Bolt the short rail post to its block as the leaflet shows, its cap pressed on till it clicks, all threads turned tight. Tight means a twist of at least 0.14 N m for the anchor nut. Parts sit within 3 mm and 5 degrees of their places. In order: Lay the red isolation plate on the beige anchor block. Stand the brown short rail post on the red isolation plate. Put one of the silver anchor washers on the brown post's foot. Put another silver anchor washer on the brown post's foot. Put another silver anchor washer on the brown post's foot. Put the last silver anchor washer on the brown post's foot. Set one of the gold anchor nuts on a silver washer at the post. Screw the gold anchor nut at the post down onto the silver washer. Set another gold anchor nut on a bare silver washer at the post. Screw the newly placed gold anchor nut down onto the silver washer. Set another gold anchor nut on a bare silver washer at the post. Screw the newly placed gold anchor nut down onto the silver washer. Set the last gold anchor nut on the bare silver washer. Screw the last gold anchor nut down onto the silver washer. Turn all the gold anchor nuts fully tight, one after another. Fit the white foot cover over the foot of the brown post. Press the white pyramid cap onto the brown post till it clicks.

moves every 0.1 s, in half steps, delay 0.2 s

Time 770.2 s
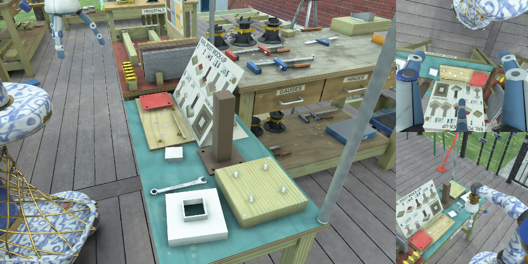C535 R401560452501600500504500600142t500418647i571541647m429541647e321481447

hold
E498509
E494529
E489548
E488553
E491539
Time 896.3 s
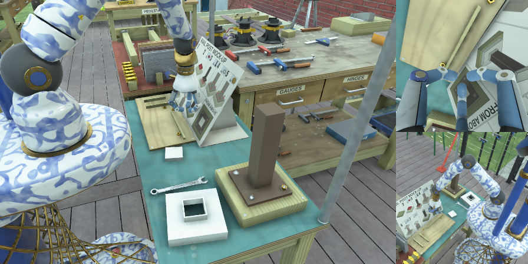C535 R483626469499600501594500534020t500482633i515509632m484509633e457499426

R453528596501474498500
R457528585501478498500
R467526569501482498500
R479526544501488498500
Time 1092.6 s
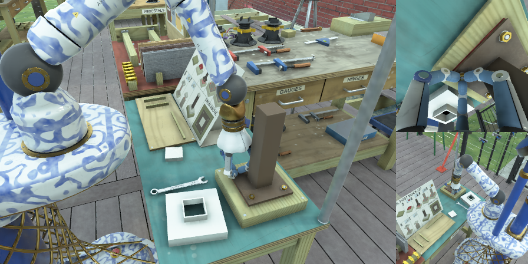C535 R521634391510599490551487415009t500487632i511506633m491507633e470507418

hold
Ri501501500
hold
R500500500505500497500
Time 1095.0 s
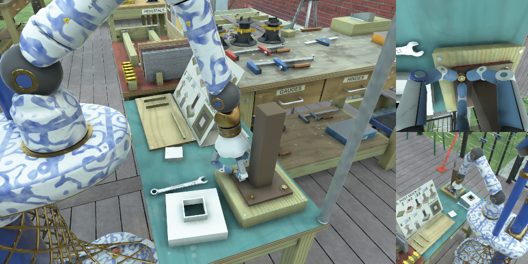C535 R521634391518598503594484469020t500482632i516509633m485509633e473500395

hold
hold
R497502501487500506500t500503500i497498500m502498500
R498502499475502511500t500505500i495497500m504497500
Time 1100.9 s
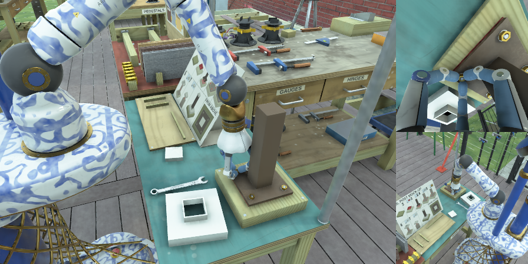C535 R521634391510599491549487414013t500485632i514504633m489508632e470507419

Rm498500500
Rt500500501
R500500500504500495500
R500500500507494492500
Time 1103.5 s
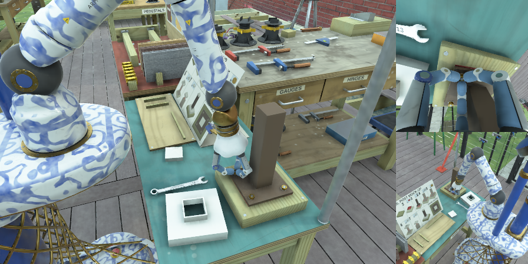C535 R521634391521598500597479509009t500487633i510505633m489506633e473499395

hold
Rm505497496
Ri495497496
Rt500506497i494496496m506495495
Ri493496495m507495494
hold
Rt500507496i492495494m508494494
Rt500508496m509494493
Rt500508495i491494493m510493492
Rt500509494i490493492
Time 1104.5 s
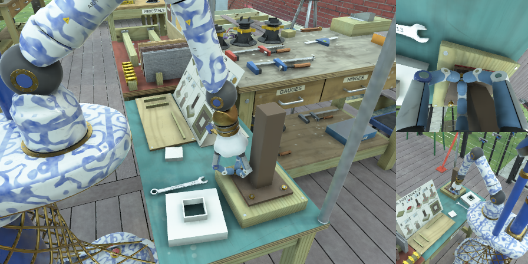C535 R521634391521598500597479509008t500487633i509505633m490506633e473499395

Rm511492490
Rt500510494i489493491
Ri488492490m512491489
hold
Rt500511493i487491489m513490488
Rt500512492i486491488m514490487
hold
Rt500513492i485490487m515489486
hold
Rt500514490i484490485m516488484
hold
Rt500515490i483489484m518488483
Rt500515489i482489483m518487482
R500500500500502500500
R500500500501512503500t500516488i481488481m519487480
R500502500503522505500
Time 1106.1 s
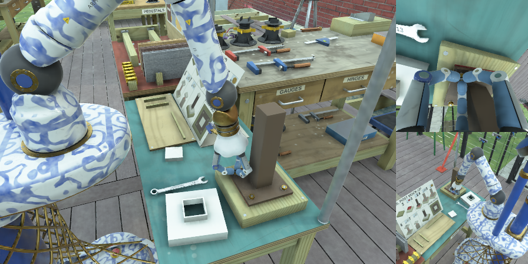C535 R521634391521598500597479508008t500487633i509505633m490506633e473499395

R500502500503526505500t500517488i480488480m520486479
R500502500503528505500
R500502500503528503500t500518486i478487478m521485477
R500502500503528503500
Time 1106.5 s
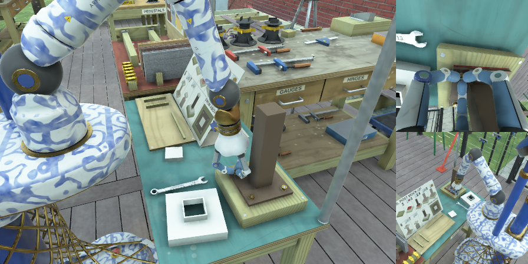C535 R521634391518598498598482493008t500487633i510505633m490506633e473500398

R500500500500494500500
hold
hold
hold
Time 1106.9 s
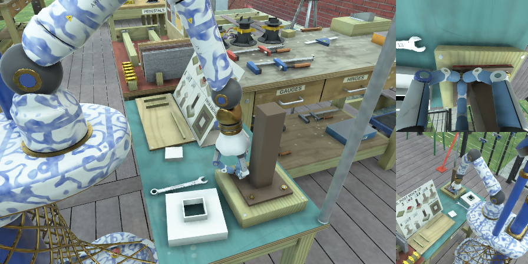C535 R521634391517599498598483489007t500487633i509505633m490506633e473501400

hold
R500500500500508500500
R500502500500518500500
R500502500500524500500
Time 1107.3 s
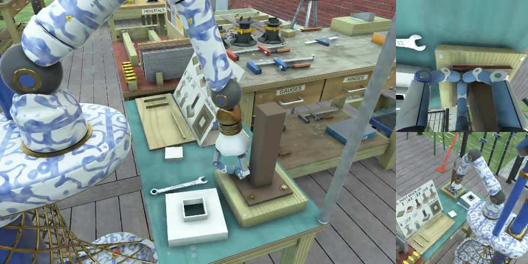C535 R521634391517599498598483488007t500487633i509505633m490506633e473501400

R500502500502524501500
R500502500502524501500
R500502500500524500500
R500502500500516500500
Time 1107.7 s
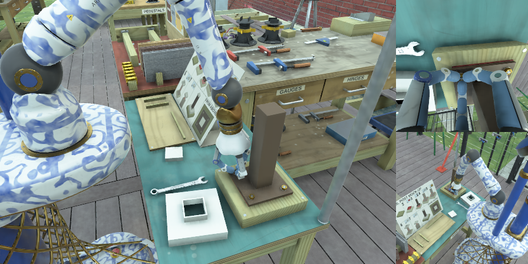C535 R521634391516599497595484473008t500487633i510505633m490506633e472501403

R500502500500508500500m520484477
hold
hold
R498502499501512498500
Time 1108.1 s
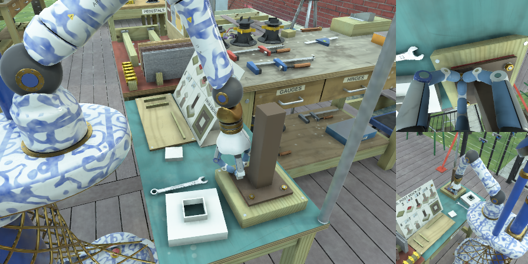C535 R521634391515599495592484464007t500487633i510505633m490506633e472502406

R498502499501522498500
R498502499502526501500
R500502500502526501500
R500502500503526499500
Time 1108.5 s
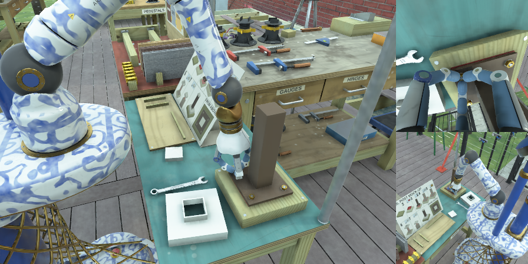C535 R521634391515599494588484456008t500487633i510505633m491506633e472502407

R498502499503526499500
R500502500502528501500
R500504500502526501500
R500504500502518501500i476489478m519482477
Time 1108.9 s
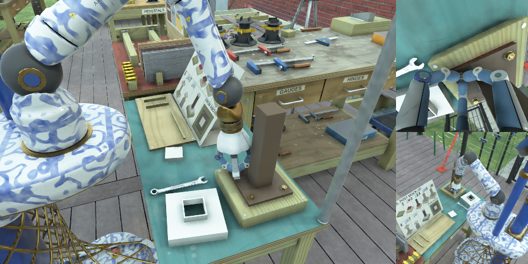C535 R521634391514599493578485439008t500487634i511504633m491507633e471503411

hold
hold
R500500500500500500500
hold
Ri476490478m518481476
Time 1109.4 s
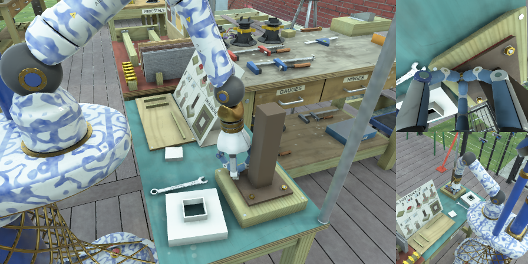C535 R521634391513599493573486434009t500487634i511504633m491508633e471504412

hold
Rt500516488i479491482m517483480
R500502500t500507496i490496494m508492493
R500504500500504500500t500499500i500500501m500500501
Ri501501500m499501500
Rt500498500i502501500m498501500
Rt500497500i503501500m497501500
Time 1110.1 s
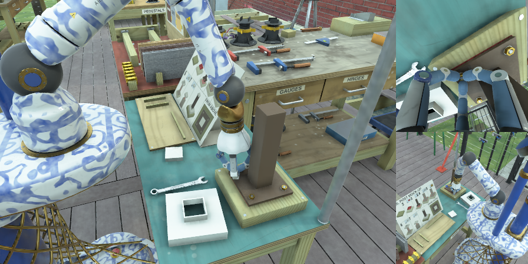C535 R521634391513599493574486434009t500487634i511504633m491508633e471504412

Rt500495500i505503500m495503500
Ri504503500m495502500
Rt500498499i502503499m496501499
Rt500500499m498499499
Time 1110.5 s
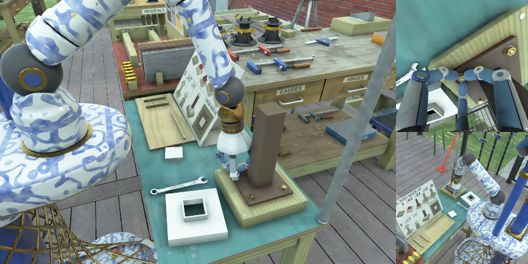C535 R521634391513599493573486433015t500483634i514505633m488509633e471504412

Rm499499500
R498492499i500501500
R497484501
R496476505498498499500
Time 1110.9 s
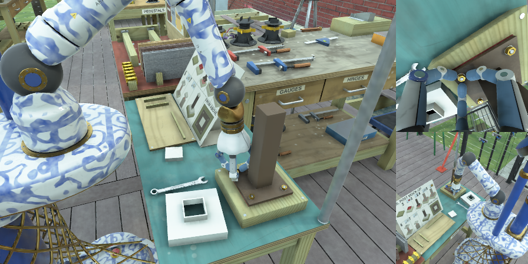C535 R521634391513599493573486433021t500481633i516508632m484509633e471504412

R494470513498492499500
R492474542492472504500
R496484570487448508500
R512494578484432511500
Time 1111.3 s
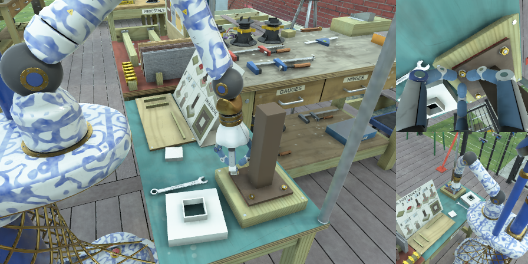C535 R520629393513599493576485437021t500481633i516509632m484509633e468501414

R531498565483422513500
R550502540484418516500
R563502519488420517500
R572502492489420520500
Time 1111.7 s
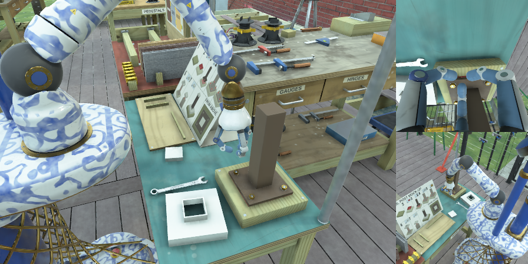C535 R524627407510599487598488484021t500481633i516509632m484509633e464504424

R575504472491420520500
R565510456494430517500
R551518449500446513500
R528522461502468507500
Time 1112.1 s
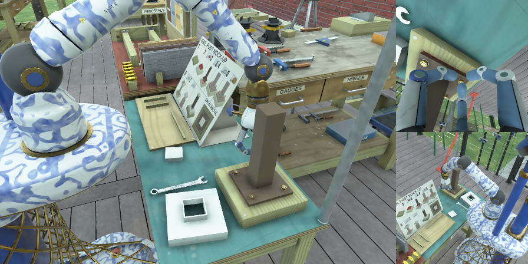C535 R539628405505598483591503541021t500481633i516509632m484509633e473512419

R511522480
R501518496
R500512500e501510509
R498508499500500500500
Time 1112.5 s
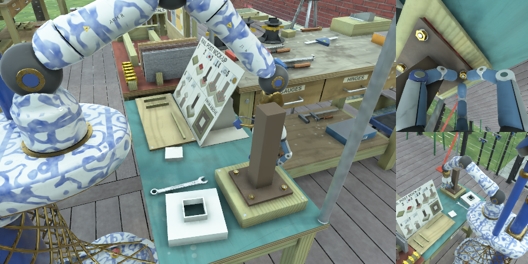C535 R544633398503599484581507558021t500481633i516509632m484509633e480518411

hold
hold
hold
hold
R502498501503528499500
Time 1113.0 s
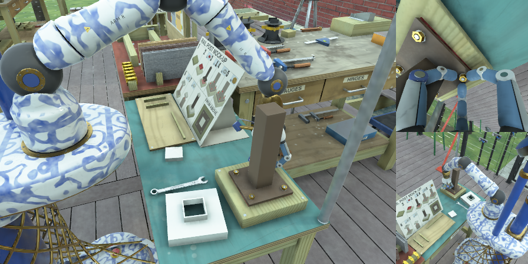C535 R544634398503599484581507558021t500481633i516509632m484509633e480519412

R502498501505558497500
R500500500504570495500
R500500500501570492500
R498500499501570492500
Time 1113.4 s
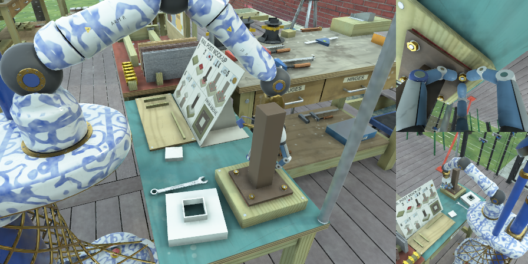C535 R544634398500599486594505535021t500481633i516509632m484509633e481520412

R498500499501566490500
R501500498503542492500
hold
R500500500500502500500
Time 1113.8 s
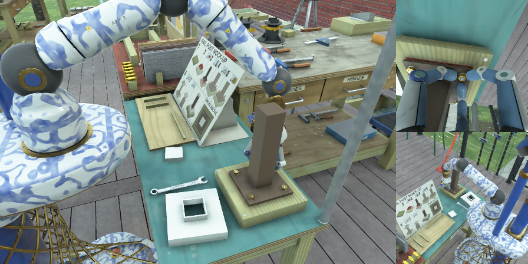C535 R544634398500599486599499488021t500481633i516509632m484509633e480522416

hold
hold
R500500500504500512500t500503500i498499500m503498500
R500500500508502521500t500505500i496498500m505497500
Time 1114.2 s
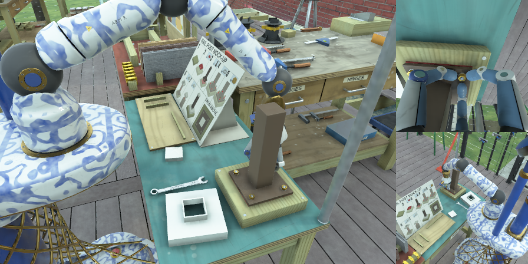C535 R544634398499599486599498485021t500481633i516509632m484509633e480522416

R501500498505502516500t500505500i496498500
R501500498t500504500i496498500m505497500
Rt500504500i496498500m505497500
Rt500504500i499500500m502499500
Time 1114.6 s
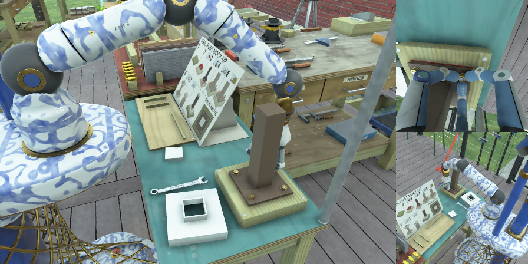C535 R543634398489599490598509484012t500486633i512507633m488507633e483526413

R500500500t500503498i495497497m505497496
Rt500507494i489494491m511494490
Rt500504496i493496494m507496494
Rt500502498i494497496m505497496
Rt500503498i493496495m506497496
hold
Rt500504497i492496494m507497495
Rt500505497i491495494m508496495
Ri491495493m509496494
Rt500506496i490495492m509495493
hold
Rt500507495i488494491m511495492
hold
Rt500508495i487493490m512494491
hold
Rt500509494i486492488m513493489
hold
Rt500510493i485491487m515493488
Ri484491486m515492488
Ri483491485m516492487
Rt500511492
Ri482490484m517491486
hold
Rt500513491i481489482m518491484
R500500500500508500500
R500500500501518498500t500513490i480489481m519490483
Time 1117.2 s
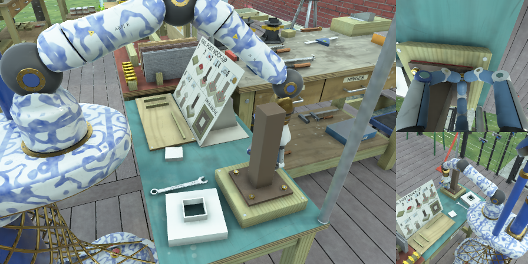C535 R543634398489599489598509484008t500488632i511506632m490505632e483526412

R500500500499524497500t500514490i479488480m520490482
R500500500498526499500
R500500500497526501500t500515489i478488479m521489481
R500500500496524499500i477487478m521489480
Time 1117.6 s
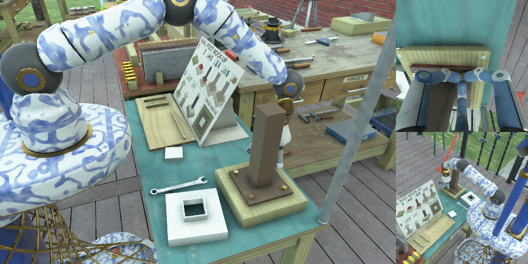C535 R543634398489599490596508474008t500489632i511506633m490505632e483527413

R500500500496524501500
R500500500496522501500
R501500498497514501500
hold
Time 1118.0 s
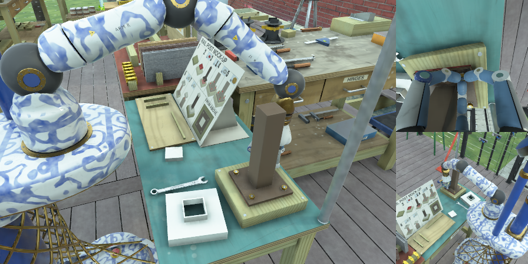C535 R543634398486599490589508455008t500489632i512506633m491506633e483529414

hold
R500500500500500500500
hold
hold
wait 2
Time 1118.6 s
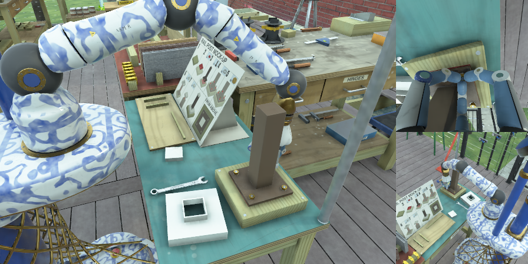C535 R543634398486599490587508452008t500489632i512506633m491506633e484529413

Rt500510493i483491486m515492488
Rt500502498i495498497m504498497
Rt500499500i501500500m499500500
Rt500498500i501501500m499501500
Rt500498500i502502500m498502500
Rt500497500i502502500m497502500
Rt500495500i504502500m495503500
Ri502501500
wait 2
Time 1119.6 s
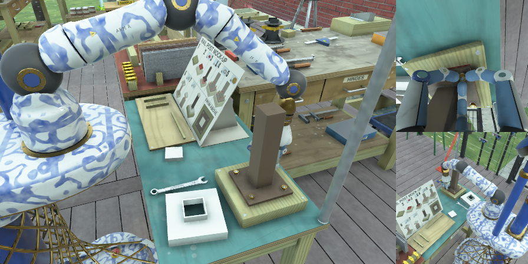C535 R543634398486599490587508452015t500485632i514508633m487508632e484529413

hold
R501498498497500497500
R501498498496490494500
R500500500501462496500
